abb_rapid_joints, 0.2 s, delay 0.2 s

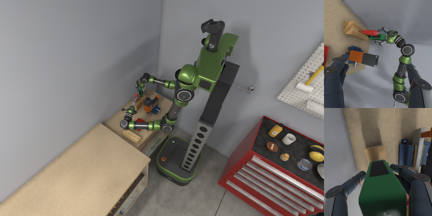R joints -12 17 76 -13 -56 -157, 623 -124 895, -3 1 -100, -99 12 4, 53, tips 0 -36 145, 12 34 146, -12 35 147. L joints 23 4 78 109 -102 85, 500 149 1023, 21 -92 -34, 8 -33 94, 126, tips 0 75 146, 12 -74 146, -12 -74 147. Torso joints 751. Base. Camera -116 1002 2218, 25 -60 -76, -88 -47 8
T_ROB_R: MoveAbsJ [-12.0,16.9,75.6,-13.3,-56.5,-157.3], vmax, fine, tool0;
T_ROB_R: g_MoveTo 52.9;
T_ROB_R: Set_thumb [0.0,-35.7,145.3];
T_ROB_R: Set_index [11.5,34.2,146.3];
T_ROB_R: Set_middle [-11.5,34.6,147.0];
T_ROB_L: MoveAbsJ [23.1,4.0,77.5,108.8,-102.5,85.3], vmax, fine, tool0;
T_ROB_L: g_MoveTo 126.1;
T_ROB_L: Set_thumb [0.0,75.2,145.9];
T_ROB_L: Set_index [11.5,-73.6,146.2];
T_ROB_L: Set_middle [-11.5,-74.2,146.6];
Set_torso [750.5];
Set_base [0.0,0.0,0.0];

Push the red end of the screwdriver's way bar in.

T_ROB_R: MoveAbsJ [-12.0,17.0,84.6,-12.2,-65.4,-159.6], vmax, fine, tool0;
T_ROB_R: g_MoveTo 58.2;
T_ROB_R: Set_thumb [0.0,-38.4,145.3];
T_ROB_R: Set_index [11.5,37.1,146.3];
T_ROB_R: Set_middle [-11.5,37.5,146.0];
T_ROB_L: Set_thumb [0.0,75.4,145.8];
T_ROB_L: Set_middle [-11.5,-73.7,146.1];
